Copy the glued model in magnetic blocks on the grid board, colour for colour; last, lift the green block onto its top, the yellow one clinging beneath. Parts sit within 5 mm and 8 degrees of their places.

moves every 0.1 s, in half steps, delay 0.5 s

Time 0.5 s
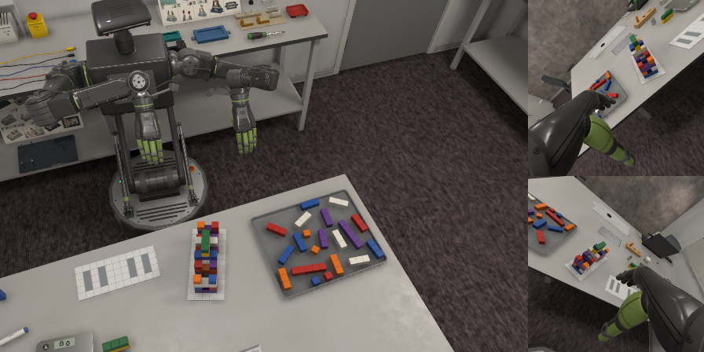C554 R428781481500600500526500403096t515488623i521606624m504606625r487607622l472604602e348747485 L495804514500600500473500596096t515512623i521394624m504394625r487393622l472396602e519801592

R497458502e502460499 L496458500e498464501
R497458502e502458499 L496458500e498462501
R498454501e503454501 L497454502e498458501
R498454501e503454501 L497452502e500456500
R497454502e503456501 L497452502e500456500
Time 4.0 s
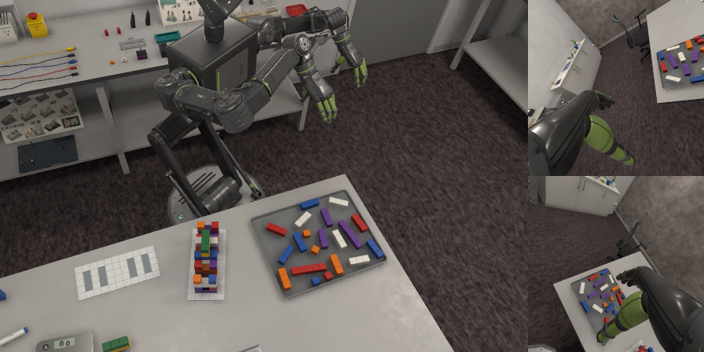C554 R563750505500600500579500439096t515488623i521606624m504606625r487607622l472604602e491714459 L596773572500600500420500560096t515512623i521394624m504394625r487393622l472396602e566769646

B515514522
B508507512
hold
hold
hold
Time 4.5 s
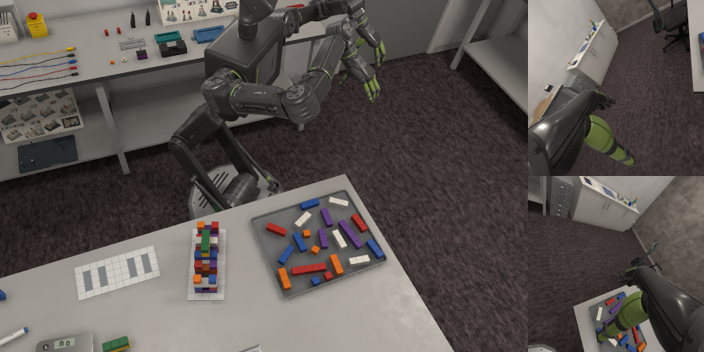C554 R595750528500600500589500455096t515488623i521606624m504606625r487607622l472604602e536714469 L616773600500600500410500544096t515512623i521394624m504394625r487393622l472396602e573768668

hold
hold
hold
hold
hold
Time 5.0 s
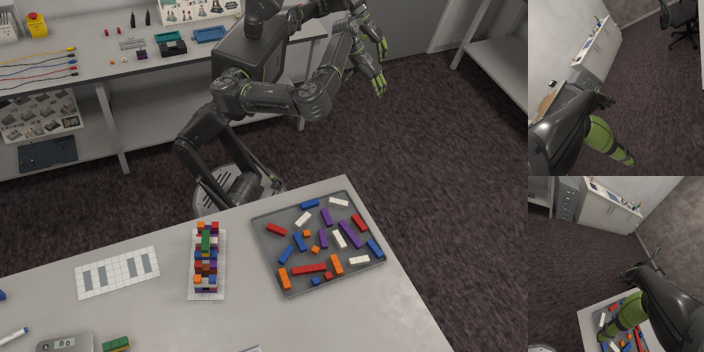C554 R599749532501600500591500458096t515488623i521606624m504606625r487607622l472604602e546714472 L617773604501600500409501542096t515512623i521394624m504394625r487393622l472396602e573768673

hold
Rr500499500
Ri501500500m501500500r500482501l500495503
Ri502500500r501452490l503467506
Ri502500500m502500500r502439461l507440489
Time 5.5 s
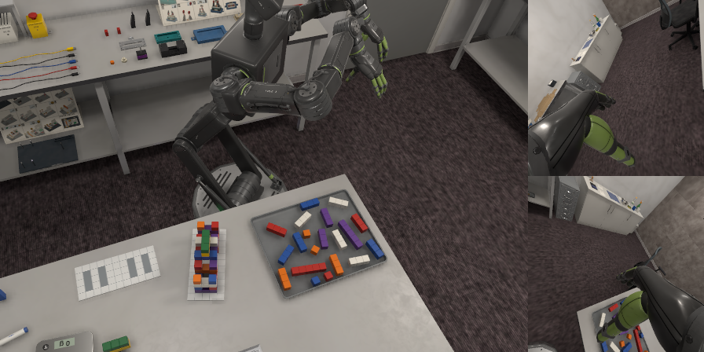C554 R600750532500600500591500458096t515488623i521606624m504606625r487607622l472604602e546715473 L618773605500600500409500541096t515512623i521394624m504394625r487393622l472396602e573769673

R497498499r502459450l507445459
Rr501485464l502473455
Rr501498482l501496472
Rl500501491
Rr500500495l500501497
